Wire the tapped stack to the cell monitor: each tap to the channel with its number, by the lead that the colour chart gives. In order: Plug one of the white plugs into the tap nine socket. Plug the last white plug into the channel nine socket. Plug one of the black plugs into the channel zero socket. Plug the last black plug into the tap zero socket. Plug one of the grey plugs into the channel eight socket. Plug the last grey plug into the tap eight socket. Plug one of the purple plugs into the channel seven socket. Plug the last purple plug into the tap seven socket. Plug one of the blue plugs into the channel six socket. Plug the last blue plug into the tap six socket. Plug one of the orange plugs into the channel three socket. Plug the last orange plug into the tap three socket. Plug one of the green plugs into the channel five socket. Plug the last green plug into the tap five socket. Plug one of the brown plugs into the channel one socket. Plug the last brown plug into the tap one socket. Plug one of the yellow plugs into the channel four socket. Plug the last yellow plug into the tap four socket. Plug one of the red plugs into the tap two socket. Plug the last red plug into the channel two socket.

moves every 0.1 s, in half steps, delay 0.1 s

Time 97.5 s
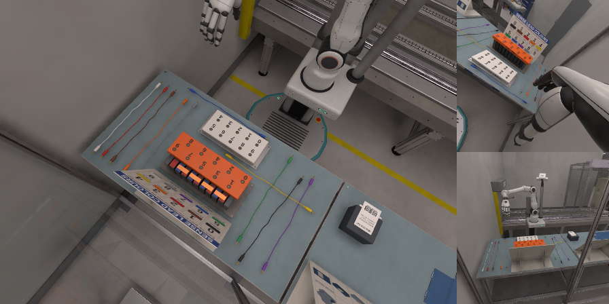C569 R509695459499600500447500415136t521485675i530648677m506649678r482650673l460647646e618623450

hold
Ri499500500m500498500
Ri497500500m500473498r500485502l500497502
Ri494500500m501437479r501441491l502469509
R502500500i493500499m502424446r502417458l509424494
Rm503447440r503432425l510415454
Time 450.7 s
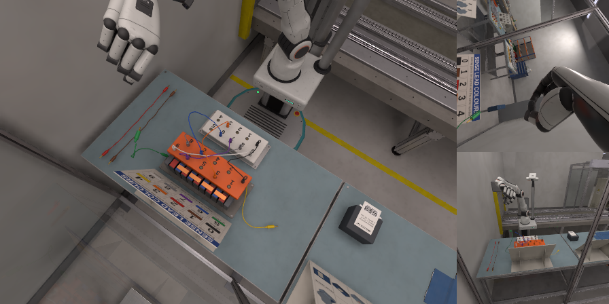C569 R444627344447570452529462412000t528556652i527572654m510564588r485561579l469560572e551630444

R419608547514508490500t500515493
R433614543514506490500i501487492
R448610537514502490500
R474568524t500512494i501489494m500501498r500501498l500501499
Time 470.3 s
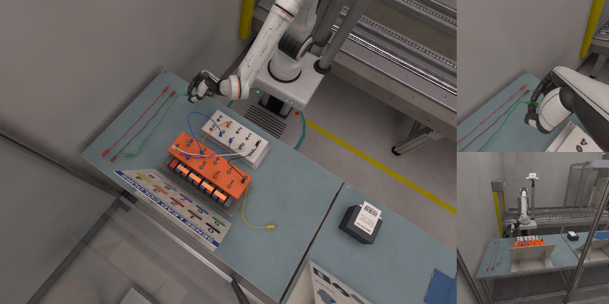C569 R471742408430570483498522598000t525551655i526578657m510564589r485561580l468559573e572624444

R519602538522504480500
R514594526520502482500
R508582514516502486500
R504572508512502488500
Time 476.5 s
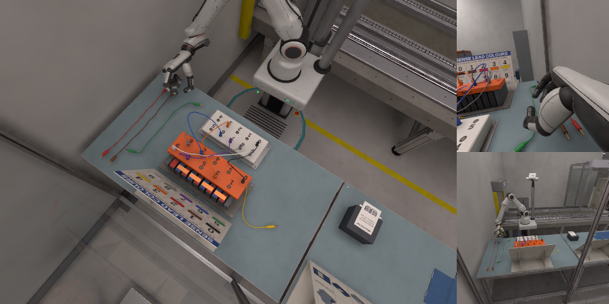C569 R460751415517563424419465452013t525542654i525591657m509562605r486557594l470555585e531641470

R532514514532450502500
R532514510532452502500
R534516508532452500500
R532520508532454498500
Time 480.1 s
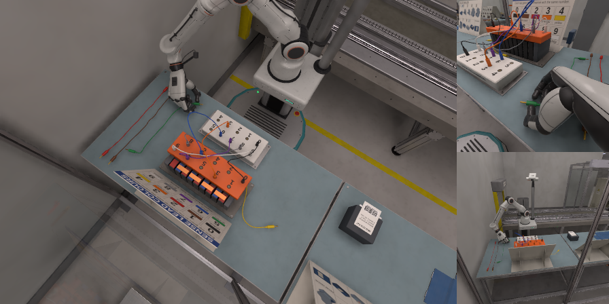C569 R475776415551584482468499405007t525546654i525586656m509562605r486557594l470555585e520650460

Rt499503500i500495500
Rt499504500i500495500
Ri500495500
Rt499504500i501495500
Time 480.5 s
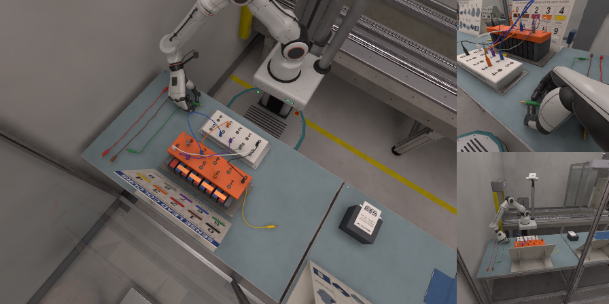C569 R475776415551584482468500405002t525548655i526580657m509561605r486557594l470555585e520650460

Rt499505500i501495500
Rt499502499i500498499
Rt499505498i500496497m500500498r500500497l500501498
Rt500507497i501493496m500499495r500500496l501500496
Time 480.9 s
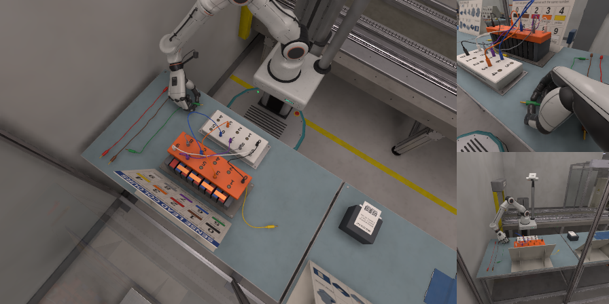C569 R475776415551584482468500405000t525549655i526578657m509562605r486557594l470555584e520650460

R502502500t500508497r500500496l501501496
R502498500m500500495r500500496l501501496
R504494500500502500500m500500495r500500496l501501496
R504488500500500502500r500500496
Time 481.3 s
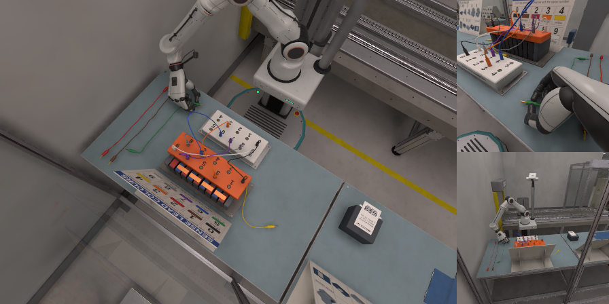C569 R475776415551584482468500405000t525549655i526577656m509561599r486557589l470557580e520650459

R504480500500498504500t500506498i501495498m500500496r500501496l500501497
R504468498496494510500t500504499i501497499m500500496r500501496l500501497
R506456498494488516500m500501497
R506446498492480520500m500502499r499502498
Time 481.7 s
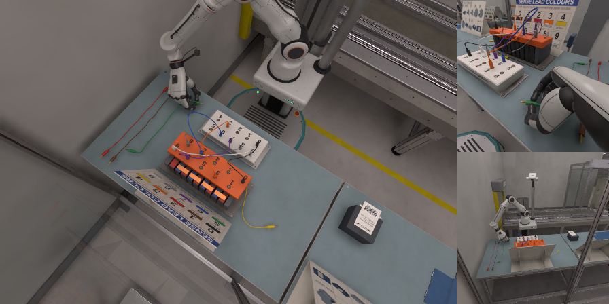C569 R476771415547586482470496405000t525549655i527577657m509561593r486558584l470558575e523647459

R506438496488474526500m500501501r499502500
R506438496484468530500l500500501
R506442498482464532500t500505498i500496498
R504450502482464534500t500506497i500495497m500501499r500501499l500500499
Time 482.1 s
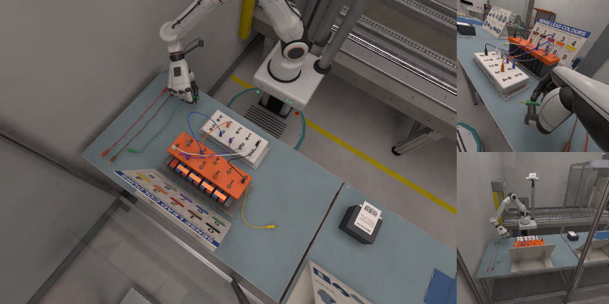C569 R476759414531593482493483402000t525549655i527577657m509562594r486559584l469558575e531640459

R504454504482464534500m500501497r500501497l500501498
R502460506482464532500t500507497i501494497m500501497r500501497
R500464508480464530500m500501497r500501497l500501498
R498468510480466532500
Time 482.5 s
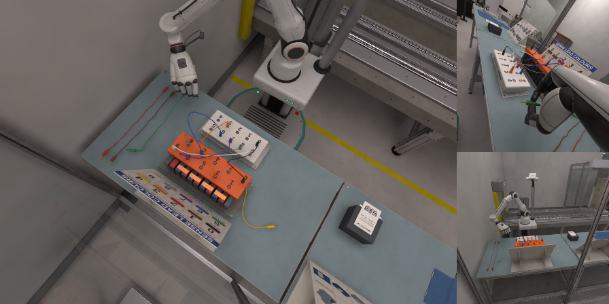C569 R475749415511596475526473407000t525550655i526577657m509564591r486560581l469559574e537636459

R498472510480466532500
R498478510480468530500
R498484512480468528500
R498488510480468528500
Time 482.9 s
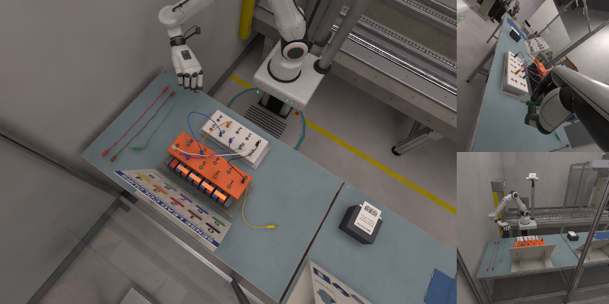C569 R473744416495592462554470421000t524550655i526577657m509564589r486561580l468559572e539635461

R500492508478468528500
R502494506478470528500
R502494504478470526500
R506496498478468526500
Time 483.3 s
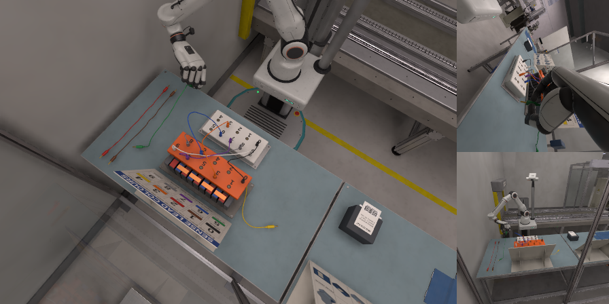C569 R473741417486581443579475445000t524550655i526577657m509564589r486561580l468559572e537636463

R508498494476468526500
R510500488474468526500
R512504482474466526500
R516506472474466524500
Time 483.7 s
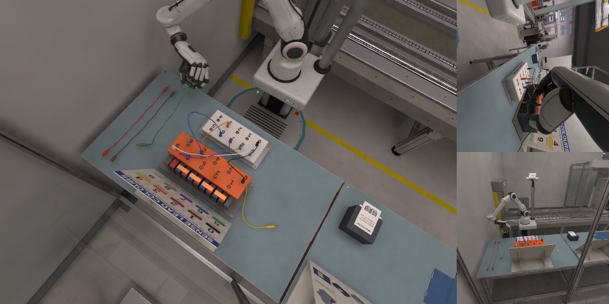C569 R474740415487568428593483467000t524550655i526577657m509564589r486561580l468559572e534638463

R518504466476466522500
R523502458478470516500
R525502452482472512500
R529502448488476508500
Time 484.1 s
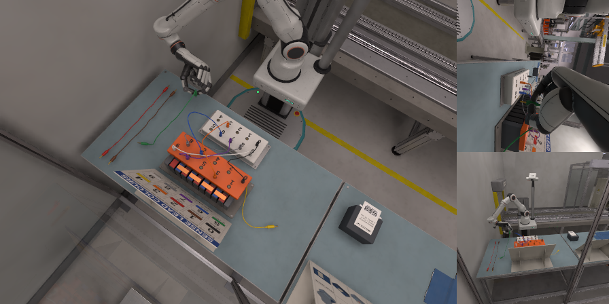C569 R479740406497552415600494493000t524550655i526577657m509564589r486561580l468559572e530641460

R531500442494478506500
R533502438498480502500
R533506436498480500500
R533510436498482498500
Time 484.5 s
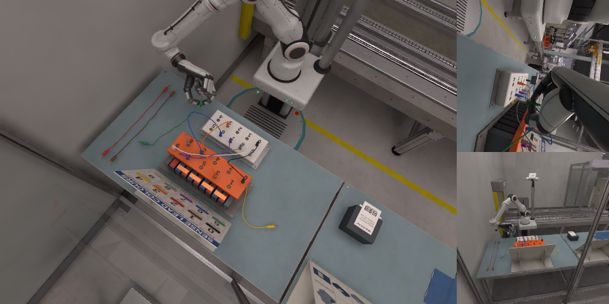C569 R486741393510549413599497510000t524550655i526577657m509564589r486561580l468559572e528643453

R533514440500484498500
R531514446500484500500t500505498i501496498
R527514454500486500500t500504498m500499502r500500501l501499501
R520510464500490500500t500505498r500500502l501499502
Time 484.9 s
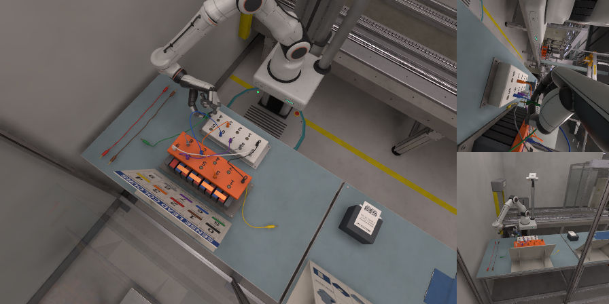C569 R492744380521549415597497523000t524550655i526577657m509564589r486561580l468559572e526646445

R516508474500492498500t500504498i500497498m500499503r500499503
R510508486l501500502
R506508494m500500503r500499502l501499502
R504502498
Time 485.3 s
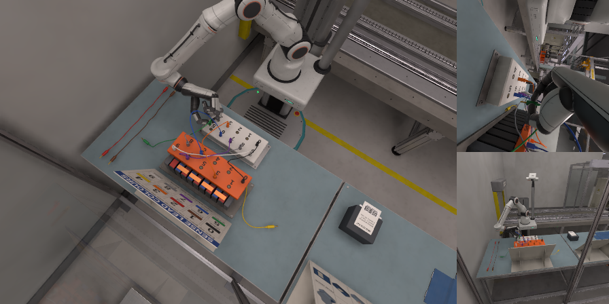C569 R495747375526549417596495527000t524550655i526578657m509563593r486560583l469558575e525648441

hold
hold
hold
hold
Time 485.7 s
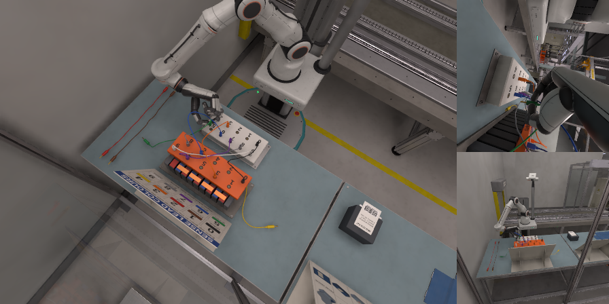C569 R496747375526549417596496527000t524550655i526578657m509563594r486559584l469557576e525648441

hold
R502498504
hold
hold
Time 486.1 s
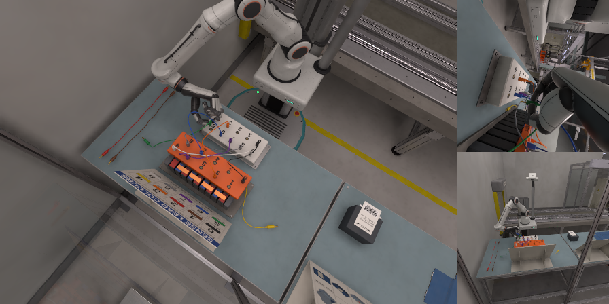C569 R496747375526549416596496527000t524550655i526578657m509563594r486559584l469557576e525648441

hold
R502504500500498500500t500505498i501495498m500500501r500500501l501500501
R504508502502498498500t500507497i501493497m499500500r499500500l500501500
R504516502504500494500t501509496i502491496m500500498r499501498l500501498
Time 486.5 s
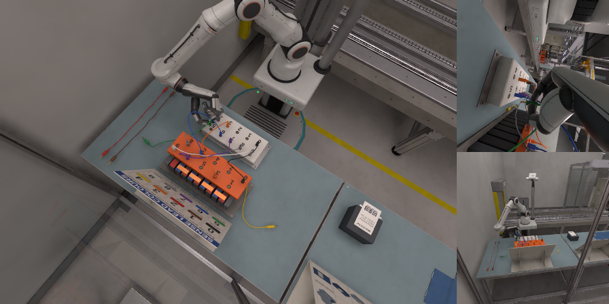C569 R496748375527549417596495528000t524550655i526578657m509563595r486559584l470557576e525648441

R504522502506500492500m500501496r500501496
R504528502506500492500l500501497
R502528502504500494500m500501497r500501497
R502520502
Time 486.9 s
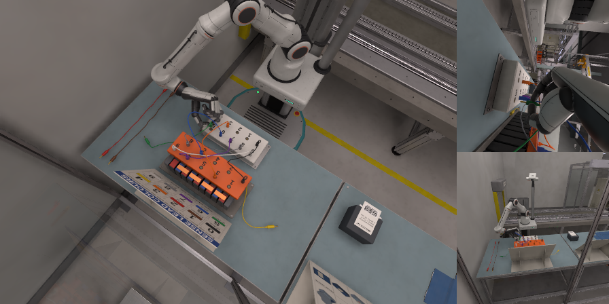C569 R496754375530550419595488528000t525550655i527577657m509564590r486560581l469559573e520653439

R502514502
R502510502
R502510500502502500500
R502510500
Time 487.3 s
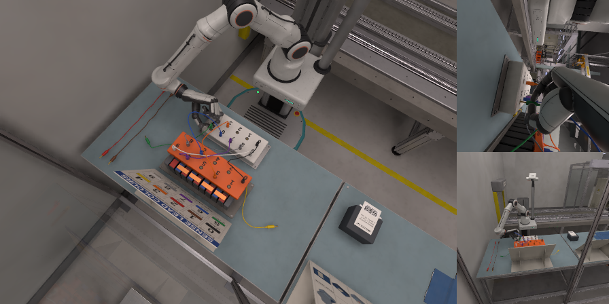C569 R496757375530551419595487527000t525550655i527577657m509564589r486561580l469559573e519655439

R502508502
R502504502
Rt501511495i501490495
Rt502513495i502489494
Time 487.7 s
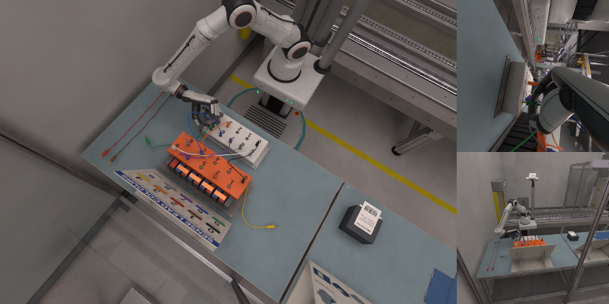C569 R496758376529551419596487527000t524550655i526577657m509564589r486561580l469559573e519655439

Rt502515494i502487493
Rt503517492i503485491
R502506500t503519490i503483490
R502512502
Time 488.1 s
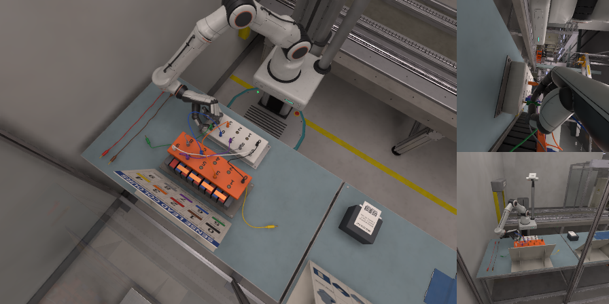C569 R496758376529551419596488527000t524550655i526576656m509564589r486561580l469559573e519655439

R502516502
R500516502
R502518500
R502520500
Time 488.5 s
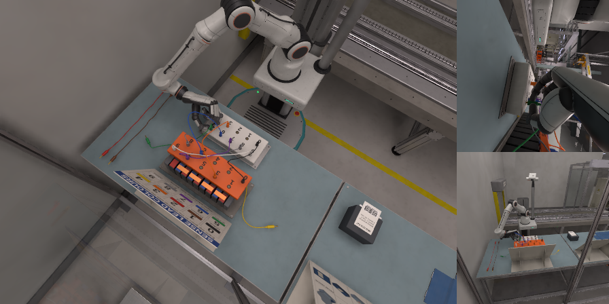C569 R496761376529551419596488527000t520551654i529577657m509564589r486561580l469559573e517657438

R502522500t507517492
R502522500
R502518500500500500500
hold
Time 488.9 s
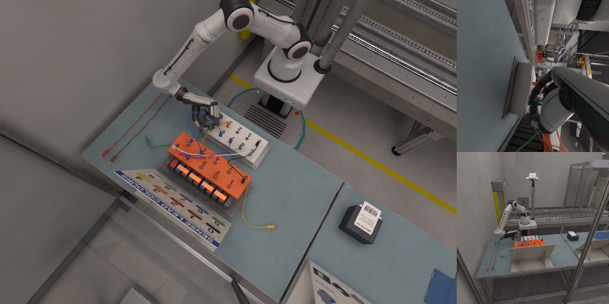C569 R496762376529551419596488527000t520552654i529577657m509564589r486561580l469559573e517658438

hold
R504508500t504509497i500490495
R504500500t500499500i500499500
R502498500i500501500
Rt500498500i500502500
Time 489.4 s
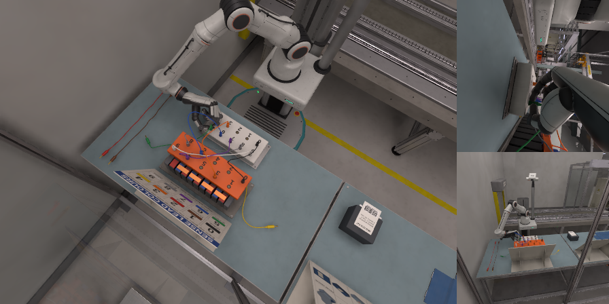C569 R496762376529551419596487527000t519550654i529577657m509564589r486561580l469559573e517658438

Rt500498500i500503500
Rt500497500i500503500
Rt502492500i499512500m500498506r500499502l501498503
Rt503492500i497511499m500499508r500497509l501496505
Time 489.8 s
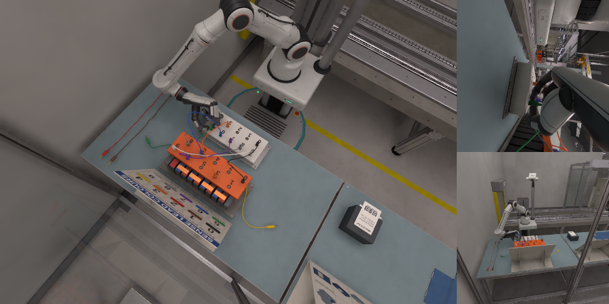C569 R496762376529551419595487527004t519548654i529581657m509564590r486561580l469559573e517658438

Rt504496501m500500508r500499507l501498507
Ri497502500m500500508r500499504
Ri498500500m500499507r500500503l501500503
Rt501501500m499499506l501500502
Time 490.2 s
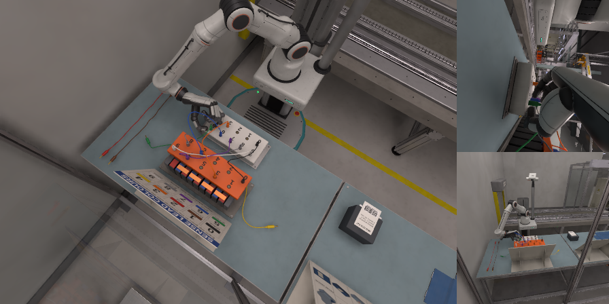C569 R496762376529551419595487527014t524542655i525591657m509563601r486558588l469556580e517658438

R502498504r500500503l500500502
R500496510500502500500r500500503l500500503
R500492518500504500500r500500503
R500486528500510498500r500499502l501500502
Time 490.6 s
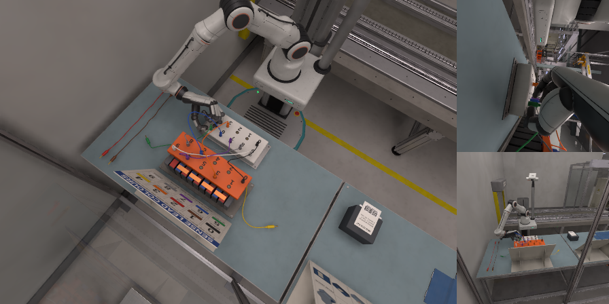C569 R496762377529551419596487526013t524542655i525591657m508562605r486558592l469556583e517658439

R500482536500516494500r500499502
R501482546500530488500
R505482550498542482500
R507484546498548478500
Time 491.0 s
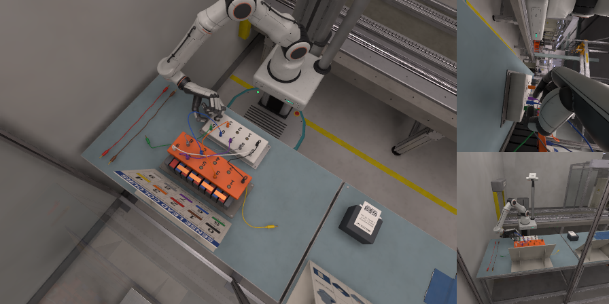C569 R495758387514549414598479504013t524542655i525591657m508562605r486557594l470556584e520651449

R506488534498550478500
R504490524498550478500
R502492518500550476500
R498492516502552476500
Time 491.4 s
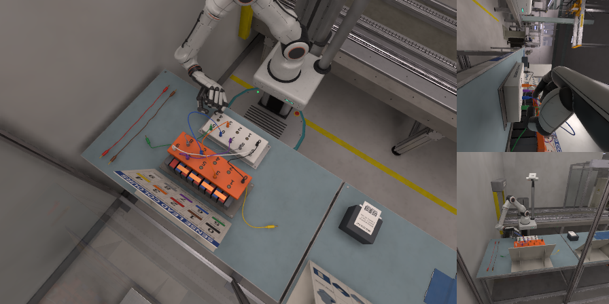C569 R494756392492548413589465472013t524542655i525591657m508562605r486557594l470556584e523647456

R496492512502552478500
R492492510502550478500
R486492508504550478500
R476492504508550478500
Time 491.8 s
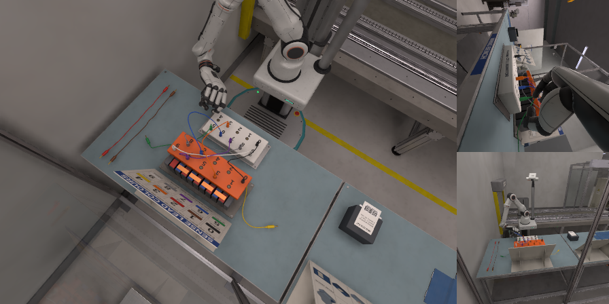C569 R491755395468553422565452441013t524542655i525591657m508562605r486557594l470556584e530641462

R468490500512550478500
R454490495518548480500
R444490489522546480500
R444492485522544480500
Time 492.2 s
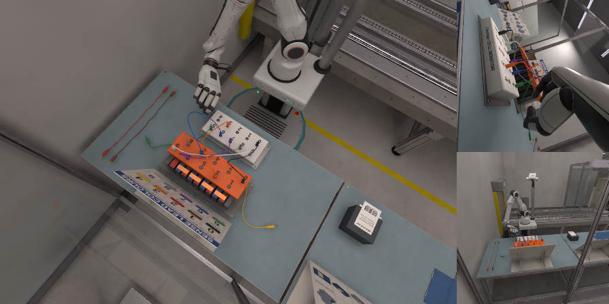C569 R481754396452567443529452418013t524542655i525591657m508562605r486557594l470556584e542633460

R452492483522546480500
R460492483516550482500
R468492486510552482500
R472492488504552482500
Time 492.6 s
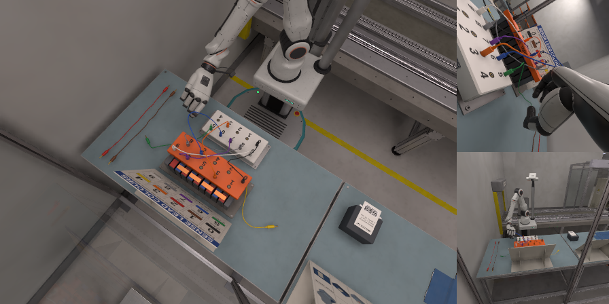C569 R470754394450583474485462409013t524542655i525591657m508562605r486557594l470556584e559626454

R472492488498552480500
R472494488492550480500
R470494488488548482500
R470496488484548482500
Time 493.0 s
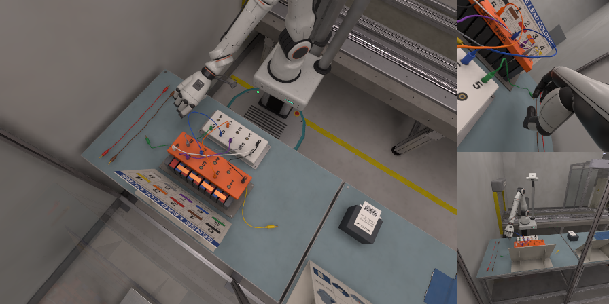C569 R464754393457589486450464421013t524542655i525591657m508562605r486557594l470556584e564625452

R468496488480548484500
R462496487476548486500
R458496487474546486500
R454498485474544486500
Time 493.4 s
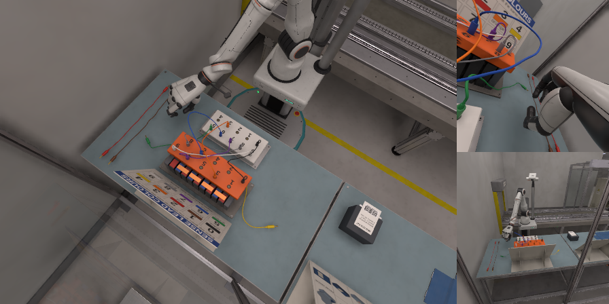C569 R458754391465593485421462451013t524542655i525591657m508562605r486557594l470556584e563626449

R450498483472544484500
R448500481472544482500
R444500479470542482500
R440502477470540482500
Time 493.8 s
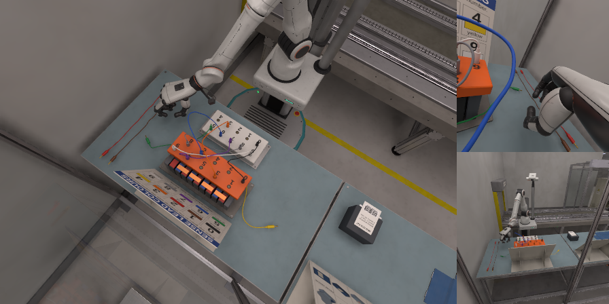C569 R446754386474593473405471492013t524542655i525591657m508562605r486557594l470556584e555629443

R438502477468540480500
R434506471466536480500
R432512469466532482500
R434522465474526486500
